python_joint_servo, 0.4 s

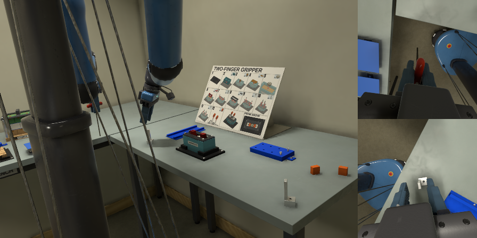R joints -53 28 62 19 -82 -67, 357 265 912, -17 30 -94, 87 48 0, 36. L joints 56 -6 118 0 -112 -65, 253 469 960, 0 0 -100, -16 -99 0, 16. Torso joints 798. Base. Camera -410 -699 1238, 68 68 -27, 68 -72 -10
right.servo_j([-0.920, 0.489, 1.084, 0.323, -1.438, -1.177])
right.gripper.move(0.036)
left.servo_j([0.972, -0.104, 2.063, -0.001, -1.961, -1.128])
left.gripper.move(0.016)
torso.move(0.798)
base.move(0.000, 0.000, 0.000)

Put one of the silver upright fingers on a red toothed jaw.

right.servo_j([-0.921, 0.500, 0.984, 0.323, -1.354, -1.215])
right.gripper.move(0.022)
left.gripper.move(0.009)
base.move(0.000, 0.000, 0.001)
